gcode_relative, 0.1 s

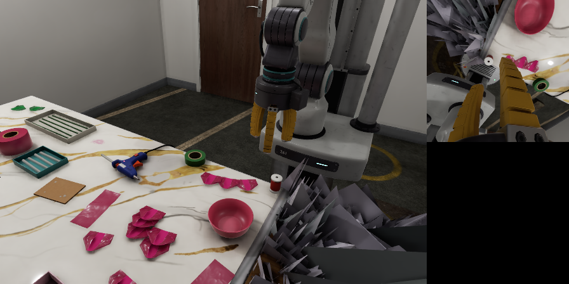R 331 -8 143, 0 0 -100, 70 -71 0, 60. Camera 846 155 466, -72 -44 -53, -52 85 0

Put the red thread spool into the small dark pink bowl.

G91 G1 X-2.9 Y6.6 Z-16.5 A0.0 B0.0 C1.3 S58.4
